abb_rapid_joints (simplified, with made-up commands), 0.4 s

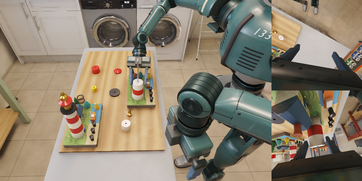R joints 51 75 -79 114 115 -32 -61, 403 -205 975, 25 72 -64, -94 34 1, 60. L joints 124 53 -117 111 -71 84 -128, 421 240 1149, 0 0 -100, 0 100 0, 110. Torso joints 504. Base. Camera 582 422 1595, -18 -67 -72, -96 27 -1
T_ROB_R: MoveAbsJ [50.6,75.4,-78.8,113.6,115.4,-32.0,-60.6], v10, fine, tool0;
T_ROB_R: g_MoveTo 59.6;
T_ROB_L: MoveAbsJ [123.8,52.8,-117.4,111.0,-71.4,83.7,-127.6], v10, fine, tool0;
T_ROB_L: g_MoveTo 110.0;
Set_torso [503.9];
Set_base [0.0,0.0,0.0];

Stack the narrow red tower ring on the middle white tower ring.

T_ROB_R: MoveAbsJ [48.4,85.0,-73.7,111.5,130.1,-38.0,-73.2], v200, fine, tool0;
T_ROB_R: g_MoveTo 63.6;
T_ROB_L: MoveAbsJ [123.7,52.7,-117.4,110.9,-71.4,83.7,-127.6], v10, fine, tool0;
Set_base [-0.1,-0.1,0.0];
